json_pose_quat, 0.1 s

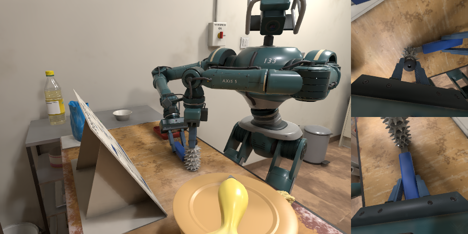R 440 -111 17, 26 59 -77, 92 -40 0, 34. L 494 10 103, 0 0 -100, -79 -61 0, 28. Base. Camera 992 469 414, -64 -70 -32, -74 68 0
{"right": {"position": [0.440, -0.111, 0.017], "rotation": [0.186, -0.786, -0.516, -0.286], "gripper": 0.034}, "left": {"position": [0.494, 0.010, 0.103], "rotation": [0.002, -0.897, 0.441, -0.002], "gripper": 0.028}, "base": [0.000, 0.000, 0.000]}

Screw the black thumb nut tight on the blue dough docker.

{"right": {"gripper": 0.000}, "left": {"position": [0.493, 0.010, 0.103], "rotation": [0.002, -0.898, 0.441, -0.002], "gripper": 0.040}}
